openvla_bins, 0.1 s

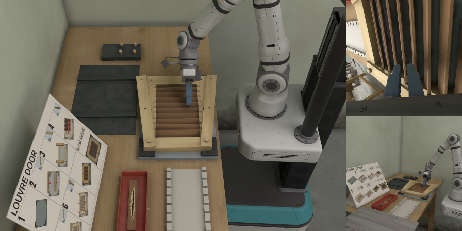R 58 -52 1531, 1 100 7, 0 -7 100, 10. Base. Camera 1175, 0 -66 -75

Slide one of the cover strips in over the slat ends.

127 124 127 128 128 128 23 128 128 128
